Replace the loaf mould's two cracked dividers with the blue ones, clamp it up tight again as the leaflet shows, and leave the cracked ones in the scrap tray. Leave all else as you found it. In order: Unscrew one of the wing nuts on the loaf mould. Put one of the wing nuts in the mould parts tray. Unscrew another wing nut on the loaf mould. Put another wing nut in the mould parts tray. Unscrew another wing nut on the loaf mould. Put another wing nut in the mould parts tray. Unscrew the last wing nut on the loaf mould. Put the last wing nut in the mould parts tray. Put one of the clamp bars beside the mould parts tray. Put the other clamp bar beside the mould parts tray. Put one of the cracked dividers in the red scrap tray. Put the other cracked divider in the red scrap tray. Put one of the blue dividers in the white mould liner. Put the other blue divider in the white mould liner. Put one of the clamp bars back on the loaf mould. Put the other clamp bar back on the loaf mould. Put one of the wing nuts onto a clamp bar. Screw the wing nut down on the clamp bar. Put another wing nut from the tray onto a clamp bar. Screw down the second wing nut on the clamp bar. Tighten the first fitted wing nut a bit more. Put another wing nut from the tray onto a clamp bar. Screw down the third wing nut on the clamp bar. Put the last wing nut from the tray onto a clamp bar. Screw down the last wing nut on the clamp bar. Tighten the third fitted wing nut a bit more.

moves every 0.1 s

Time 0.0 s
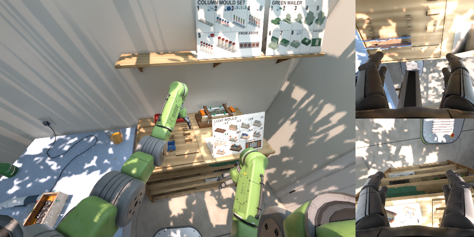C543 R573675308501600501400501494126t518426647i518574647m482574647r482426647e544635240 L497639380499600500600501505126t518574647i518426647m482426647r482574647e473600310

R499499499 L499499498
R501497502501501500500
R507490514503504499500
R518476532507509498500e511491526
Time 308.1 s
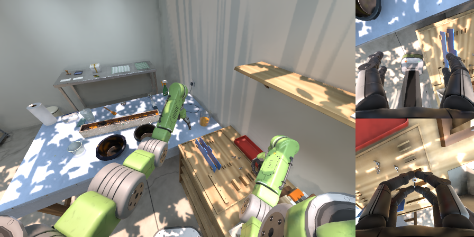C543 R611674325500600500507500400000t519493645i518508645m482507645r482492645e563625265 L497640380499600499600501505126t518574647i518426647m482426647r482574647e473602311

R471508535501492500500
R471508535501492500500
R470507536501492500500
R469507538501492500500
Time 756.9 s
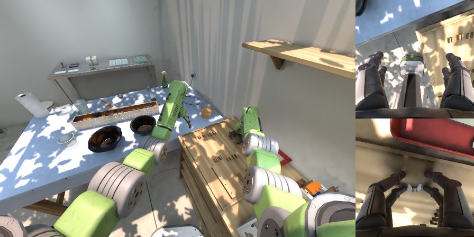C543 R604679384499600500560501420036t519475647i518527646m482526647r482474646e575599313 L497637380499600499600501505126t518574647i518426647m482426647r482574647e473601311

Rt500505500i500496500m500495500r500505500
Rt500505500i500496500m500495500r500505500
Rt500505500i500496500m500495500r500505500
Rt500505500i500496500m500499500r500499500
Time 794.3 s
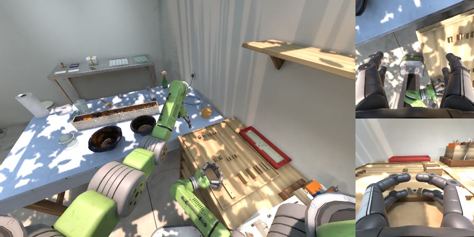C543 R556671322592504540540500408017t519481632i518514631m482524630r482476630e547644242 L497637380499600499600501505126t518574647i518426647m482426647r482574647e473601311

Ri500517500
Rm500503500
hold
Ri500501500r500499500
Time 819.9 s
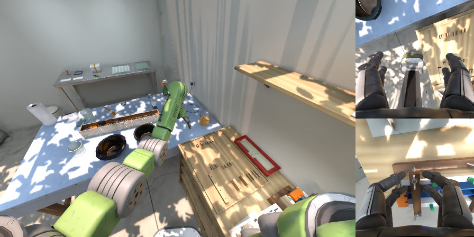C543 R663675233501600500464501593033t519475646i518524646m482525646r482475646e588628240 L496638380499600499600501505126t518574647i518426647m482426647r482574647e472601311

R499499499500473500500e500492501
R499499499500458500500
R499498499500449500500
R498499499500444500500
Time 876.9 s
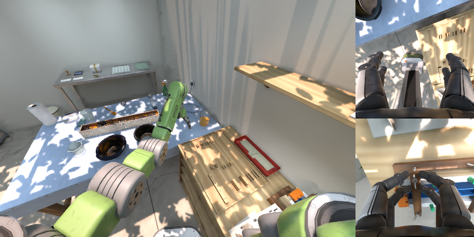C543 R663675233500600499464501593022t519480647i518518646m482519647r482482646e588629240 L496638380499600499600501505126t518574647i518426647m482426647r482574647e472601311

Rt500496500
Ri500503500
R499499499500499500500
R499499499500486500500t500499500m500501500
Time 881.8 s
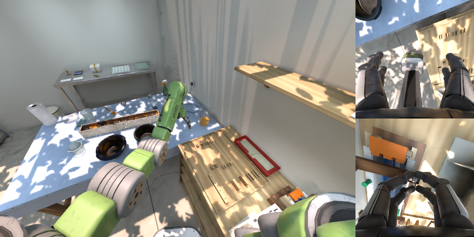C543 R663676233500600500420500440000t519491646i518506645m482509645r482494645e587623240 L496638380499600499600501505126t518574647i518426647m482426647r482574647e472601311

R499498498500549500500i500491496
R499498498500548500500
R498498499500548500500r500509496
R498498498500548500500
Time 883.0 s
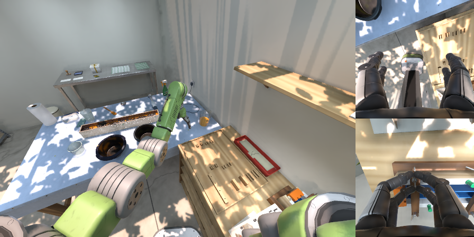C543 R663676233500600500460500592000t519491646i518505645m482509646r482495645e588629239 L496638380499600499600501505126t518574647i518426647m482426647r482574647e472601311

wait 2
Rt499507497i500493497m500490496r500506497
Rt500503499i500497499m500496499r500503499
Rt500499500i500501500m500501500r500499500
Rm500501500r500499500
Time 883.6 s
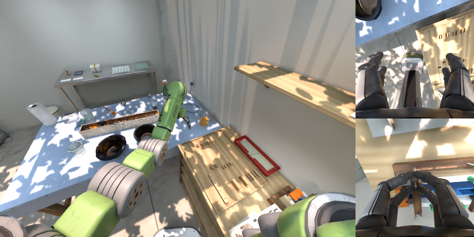C543 R663676233500600500464500593000t519490646i518506646m482510646r482494645e588630239 L496638380499600499600501505126t518574647i518426647m482426647r482574647e472601311

R498499499t500498500i500502500m500502500r500498500
Rt500498500i500502500r500498500
Rt500495500i500505500m500504500r500495500
R499499499500500500500t500489501i500513501m500510500r500487501
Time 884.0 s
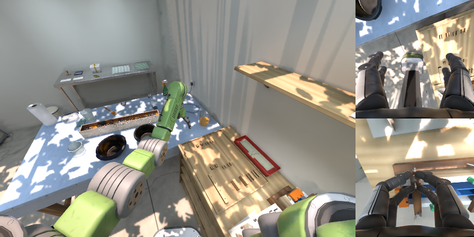C543 R663675233500600500464500593006t519487646i518509645m482512646r482492645e589630240 L496638380499600499600501505126t518574647i518426647m482426647r482574647e473601311

Rt500489500i500515501m500511500r500485501
Rt500492500m500509500
Rr500493501
R499499499i500503500
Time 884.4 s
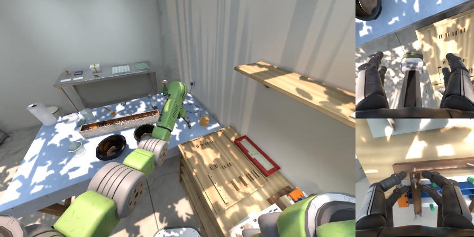C543 R663675233500600500464501593031t519476646i518523646m482523646r482477646e588629240 L496638380499600499600501505126t518574647i518426647m482426647r482574647e472601311

R499500499500499500500
R499500499500486500500m500501500r500499500
R499499499500468500500
R499499499500454500500
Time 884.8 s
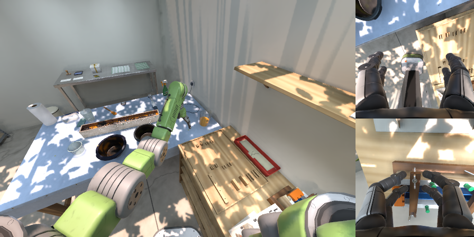C543 R663676233500600499445500583032t519476646i518524646m482524646r482476647e588629240 L496638380499600499600501505126t518574647i518426647m482426647r482574647e472601311

R499499499500447500500
R498499499500443500500
R499498499501442500500
R499499499501442500500
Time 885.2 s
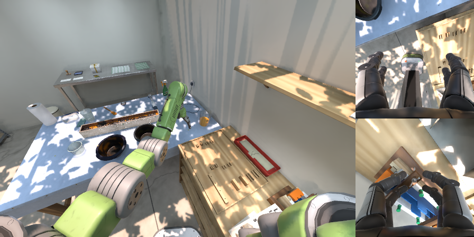C543 R663675233500600500402500518032t519476646i518524646m482525646r482476647e588626240 L496638380499600499600501505126t518574647i518426647m482426647r482574647e472601311

R499499499500443499500
R499499499500443499500
R499499499500442500500
R499498499500442500500
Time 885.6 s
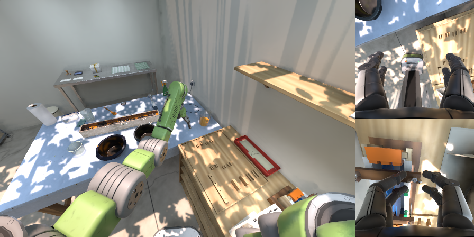C543 R663675233500600500420500440032t519476646i518524646m482525646r482476647e587623240 L496638380499600499600501505126t518574647i518426647m482426647r482574647e472601311

R499499499500442500500e498489500
R499499499500443500500
R499499498500443500500
R498499499501447500500
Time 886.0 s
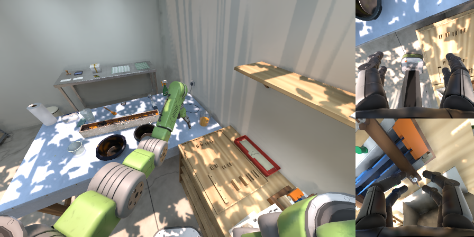C543 R663675234500600500491500400032t519476646i518524646m482525646r482476647e586619240 L496638380499600499600501505126t518574647i518426647m482426647r482574647e472601311

R499500499501454500500
R500499499500470500500
R499499498500487500500
hold
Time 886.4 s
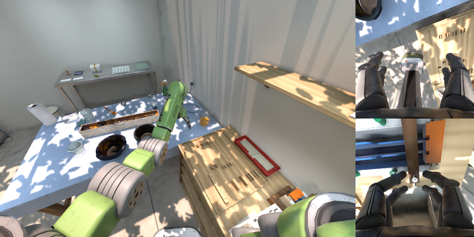C543 R663675234499600500536500407032t519476646i518524646m482525646r482476647e586617240 L496638380499600499600501505126t518574647i518426647m482426647r482574647e472601311

hold
Ri500499500m500499500r500502500
Rt500504500i500495500m500496500r500505500
hold
Ri500495500m500496500r500505500
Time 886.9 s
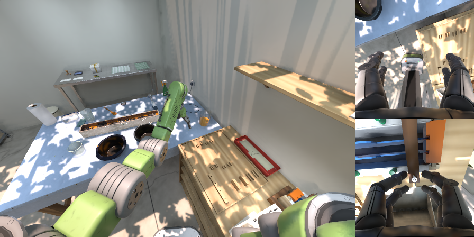C543 R663675233499600500536501407026t519479646i518521646m482522646r482479647e586617240 L496638380499600499600501505126t518574647i518426647m482426647r482574647e472601311

Rt500504500i500495500m500496500r500505500
Ri500495500m500496500r500505500
Rt500504500i500495500m500496500r500505500
Rt500504500i500495500m500496500r500505500
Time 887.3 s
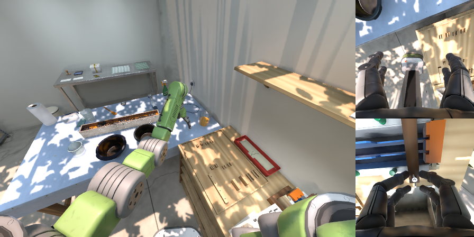C543 R663675233499600500536501407017t519483646i518515646m482518646r482485647e586617240 L496638380499600499600501505126t518574647i518426647m482426647r482574647e472601311

Ri500495500m500496500r500505500
Rt500504500i500496500m500496500r500504500
Rt500504500i500497500m500496500r500503500
Rm500496500
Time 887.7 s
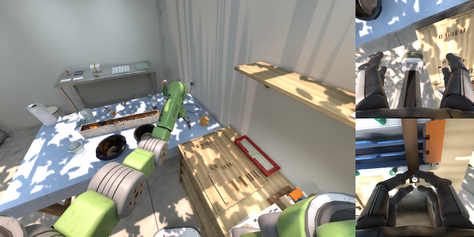C543 R663675233499600500536501407007t519488646i518511647m482513646r482489647e586617240 L496638380499600499600501505126t518574647i518426647m482426647r482574647e472601311

Rt500501500i500496499m500497499r500504499
Rt500504498i500491496m500492497r500509496
R499499499t500508497i500487494m500488495r500513494
R499499499500507499500t500507497i500490496m500490496r500510496
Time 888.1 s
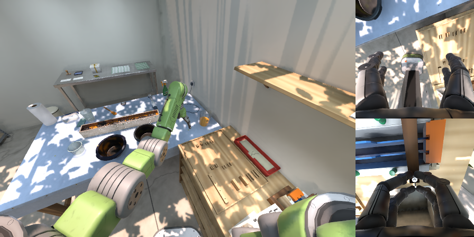C543 R663676233499600500536501407000t519490645i518506645m482509645r482495645e586617240 L496638380499600499600501505126t518574647i518426647m482426647r482574647e472601311

R499499499500515499500i500492497r500508497
R499499499500520500500
R499499499500521500500m500491496
R499499499500521500500t500507497
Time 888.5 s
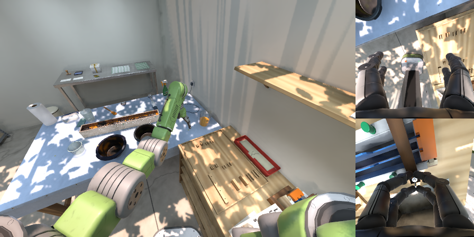C543 R663676233500600500512500401000t519490646i518505645m482509645r482496645e586619240 L496638380499600499600501505126t518574647i518426647m482426647r482574647e473601311

R499499499500521500500m500490496
R500499499500521500500i500492497
R500499499500521500500
R499499499500521500500t500508497i500492496m500489495
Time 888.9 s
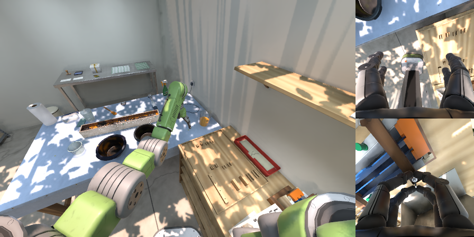C543 R663676234500600500481500402000t519490646i518505645m482509646r482496645e587620240 L496638380499600499600501505126t518574647i518426647m482426647r482574647e473601311

R500499499500521500500
R500499499500521500500
R499499499500521499500
R499499498500522499500
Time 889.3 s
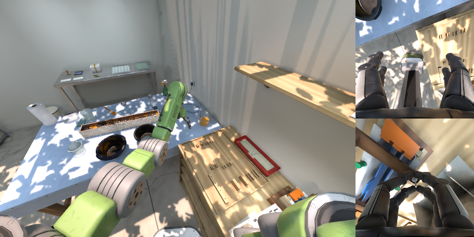C543 R663676234500600500453500412000t519489646i518504645m482509646r482496645e586621240 L496638380499600499600501505126t518574647i518426647m482426647r482574647e473601311

R499499498500521500500
R500499498500521500500
R500499498500521500500
R499498498500514500500
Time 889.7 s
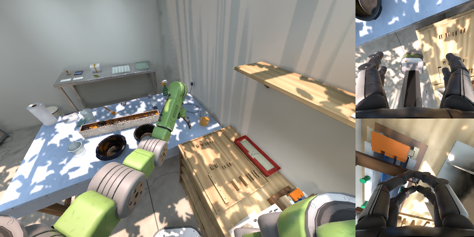C543 R663676233500600500428500430000t519489646i518504645m482510646r482497645e587622240 L496639380499600499600501505126t518574647i518426647m482426647r482574647e473601311

R499499498500506500500
Ri500494497r500505498
hold
hold
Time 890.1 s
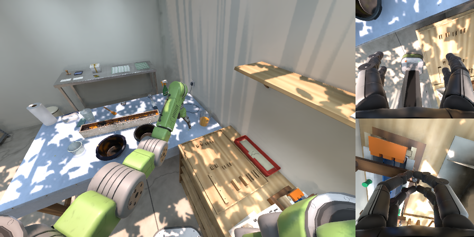C543 R663676233500600500425500434000t519489646i518504644m482510646r482497645e587622240 L496639380499600499600501505126t518574647i518426647m482426647r482574647e472601311

R499499498500505500500
R499499497500512500500
R500499497500516500500
R500499497500517500500
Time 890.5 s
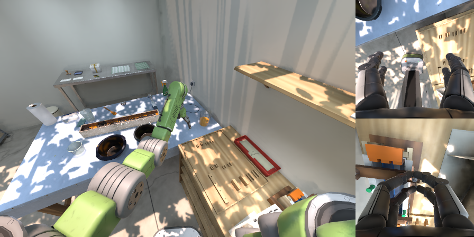C543 R663676233500600500415500448000t519489646i518504644m482510646r482497645e587623240 L496639380499600499600501505126t518574647i518426647m482426647r482574647e472601311

R499499497500517500500
R499499497500517500500
R500499496500512500500
Rt500509496i500495498r500504498
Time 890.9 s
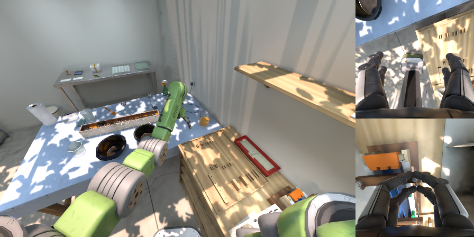C543 R664676233500600501406500465000t519488646i518504644m482511646r482497644e587624239 L496639380499600499600501505126t518574647i518426647m482426647r482574647e472601311

hold
hold
R499499497500507500500
R499499497500514500500
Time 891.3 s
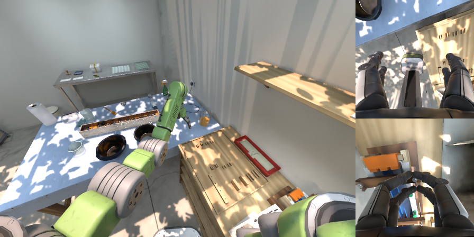C543 R664675233500600501404500472000t519488646i518503645m482510646r482497644e587624239 L496639380499600499600501505126t518574647i518426647m482426647r482574647e473601311

R499499497500517500500
R499499496500516500500t500510495i500496498m500487494r500502499
R499499496500510500500
hold
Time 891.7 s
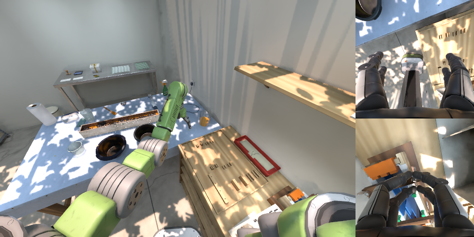C543 R664675233500600501401500489000t519488646i518503644m482511646r482497644e588625239 L496639380499600499600501505126t518574647i518426647m482426647r482574647e472601311

R499499497499501499500
hold
hold
R499499496500507500500
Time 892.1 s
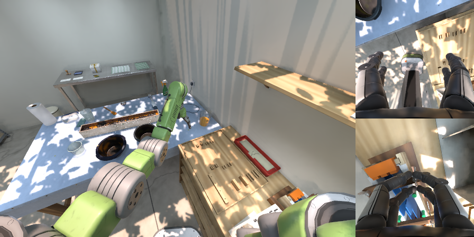C543 R664675233501600500400501490000t519488646i518503644m482511646r482497644e587625239 L496639380499600499600501505126t518574647i518426647m482426647r482574647e472601311

R499499496500513500500
R499499496500510500500
R499499496500504500500
Rt500511495i500497499r500501500
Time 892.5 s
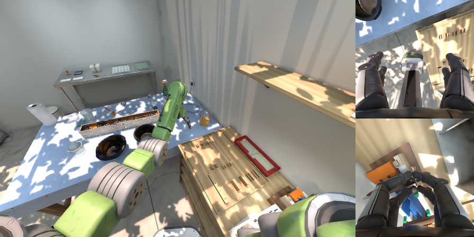C543 R664675233501600500400501502000t519488646i518503644m482511646r482498644e587625239 L496639380499600499600501505126t518574647i518426647m482426647r482574647e472601311

hold
R499499498500500500500 L498496497
hold
hold
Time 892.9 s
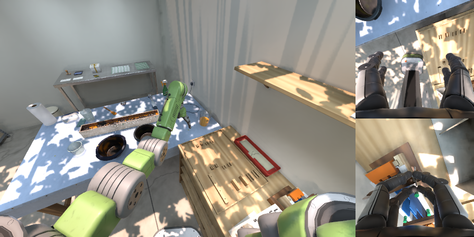C543 R664675233500600501400500502000t519488646i518503645m482511646r482498645e587625239 L496638380499600499600501505126t518574647i518426647m482426647r482574647e472601311

hold
Rt500509496i500497499m500488495
Rt500504499i500499500m500495498
Rt500499500i500501500m500501500r500499500
Rt500499500m500501500
Rt500498500i500502500m500501500r500498500
Rt500498500i500503500m500501500r500497500
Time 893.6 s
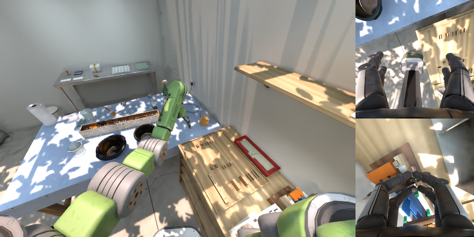C543 R664675233501600500400501502003t519486647i518504645m482513646r482497645e588625240 L496638380499600499600501505126t518574647i518426647m482426647r482574647e472601311

Rt500496499i500506500m500504499r500494500
Rt500490500i500516501m500511500r500484501 L499499498
Ri500517501m500514500r500482502
Rm500508501
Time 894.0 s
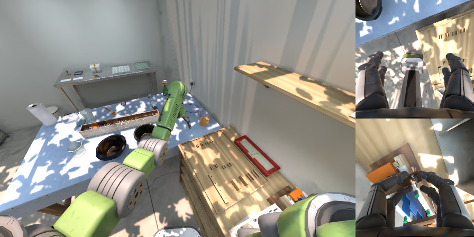C543 R664675233501600500400500502024t519477646i518517646m482522646r482484646e588625240 L496638380499600499600501505126t518574647i518426647m482426647r482574647e472601312

Ri500507501r500492501
Rm500499500
Rr500498500
R499493499500497500500i500501500
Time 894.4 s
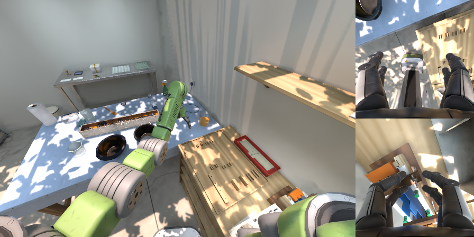C543 R664675233501600500400501502033t519475647i518524647m482525647r482476646e588625240 L496638380499600499600501505126t518574647i518426647m482426647r482574647e472601311

R499488498500494499500
R502486499500489499500
R506487501500485500500
R511488505500483500500
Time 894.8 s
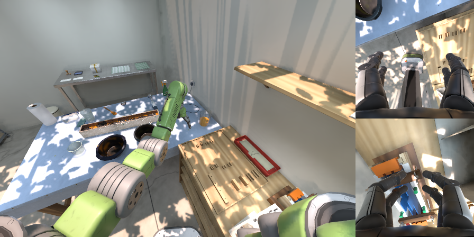C543 R665671234501600500401501487033t519475647i518524646m482525646r482476646e589622240 L496638380499600499600501505126t518574647i518426647m482426647r482574647e473601311

R514492507500482500500
R516495507500482500500
R517497507501482500500
R519498507501482500500
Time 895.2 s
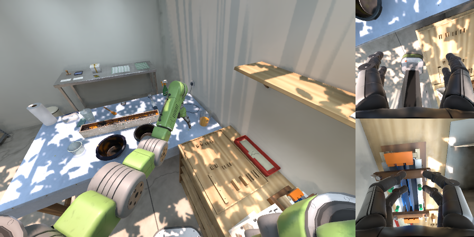C543 R672669237500600501408501462033t519475647i518524646m482525646r482476646e595618241 L496638380499600499600501505126t518574647i518426647m482426647r482574647e472601311

R520499508500483499500
R520499508500483499500
R521499509500483499500
R522499509500482499500
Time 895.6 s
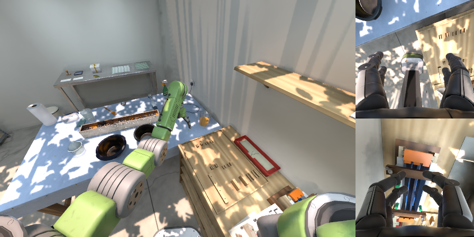C543 R681669241500600501420500440033t519475647i518524646m482525646r482476646e604613242 L496638380499600499600501505126t518574647i518426647m482426647r482574647e472601311

R522499509500482499500
R521502509501482499500
R521505509501483499500
R517507507500486499500
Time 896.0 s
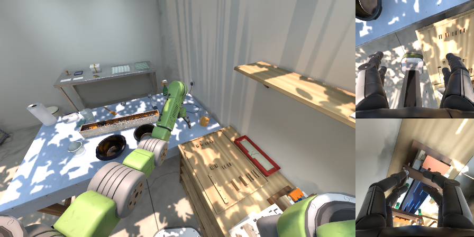C543 R690670245499600501439500421033t519475647i518524646m482525646r482476646e613606244 L496638380499600499600501505126t518574647i518426647m482426647r482574647e472601311

R512506505500489499500
R506504502500494499500
hold
hold
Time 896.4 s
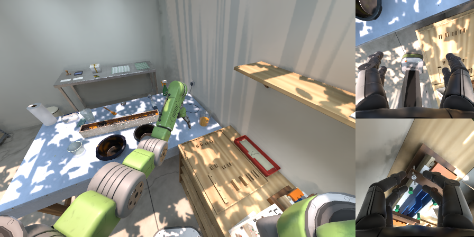C543 R694672247499600501447500415033t519475647i518524646m482525646r482476646e616603245 L496638380499600499600501505126t518574647i518426647m482426647r482574647e472601311

hold
hold
R499501499500499500500
R500503499500498500500
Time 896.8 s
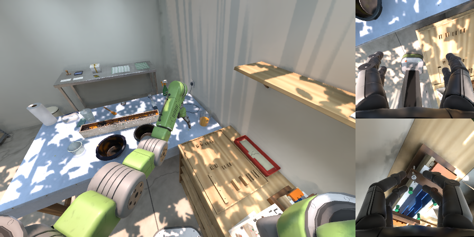C543 R694672247500600501447500415033t519475647i518524646m482525646r482476646e617603245 L496638380499600499600501505126t518574647i518426647m482426647r482574647e472601311

R500505499
R499506499
R499505499
R499503499
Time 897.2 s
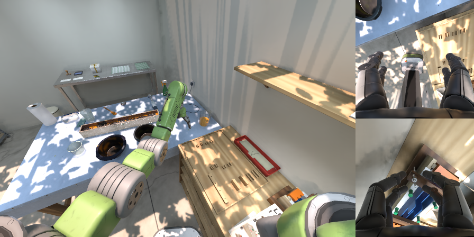C543 R694675247500600501448500414033t519475647i518524646m482525646r482476646e617603245 L496638380499600499600501505126t518574647i518426647m482426647r482574647e472601311

R498501499
hold
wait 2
Rt500503500i500498500m500498500r500502500
Rt500505500i500495500m500495500r500505500
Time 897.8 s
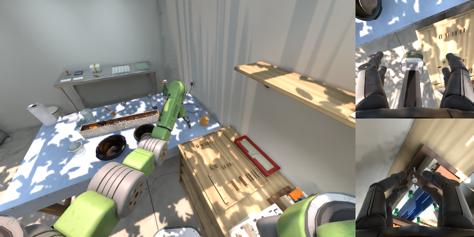C543 R694676247500600501448500414031t519477647i518524646m482524646r482476646e617604245 L496638380499600499600501505126t518574647i518426647m482426647r482574647e472601311

Rt500505500
Rt500505500i500495500m500495500r500505500
Rt500505500i500495500m500495500r500505500
Rt500505500i500495500m500495500r500505500
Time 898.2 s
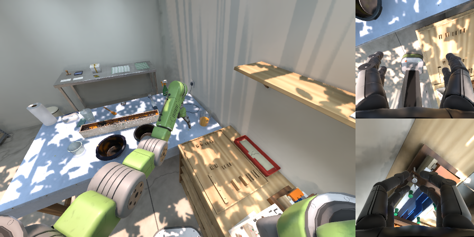C543 R694676247500600501448500414019t519483647i518518646m482518646r482482646e617604245 L496638380499600499600501505126t518574647i518426647m482426647r482574647e472601311

Rt500505500i500495500m500495500r500505500
Rt500505500i500495500m500495500r500505500
Rt500505500i500495500m500495500r500505500
Rt500501500i500498500m500498500r500502500
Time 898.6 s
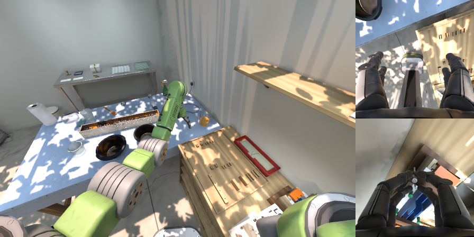C543 R694676247500600501448500414007t519489647i518512647m482512647r482488647e617604245 L496638380499600499600501505126t518574647i518426647m482426647r482574647e472601311

Rt500504499i500494498m500494498r500506498
Rt500507497i500490496m500490496r500510496
R498499499501501500500t500510496i500487495m500487495r500513495
R498499499501508500500t500507497i500492497m500490496r500508497
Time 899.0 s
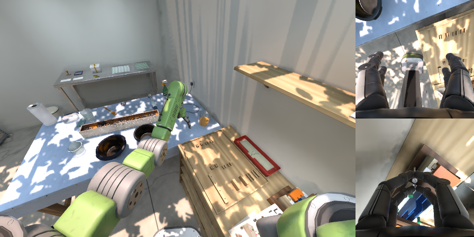C543 R694676247500600501447501415000t519491646i518506644m482509645r482494645e617604245 L496638380499600499600501505126t518574647i518426647m482426647r482574647e472601311

R498498499500516499500t500507497i500493497m500489496r500508497
R498498499500520499500m500489495r500507497
R498498499500521500500
R498499499500521500500m500490495
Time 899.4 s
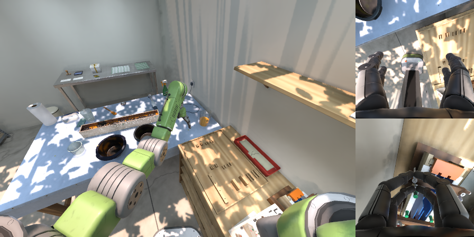C543 R694676247500600501425501434000t519491646i518506644m482509645r482494645e617605245 L496638380499600499600501505126t518574647i518426647m482426647r482574647e472601311

R499499499500521500500
R499498499500521500500
R499498499500521500500
R499499499500521500500
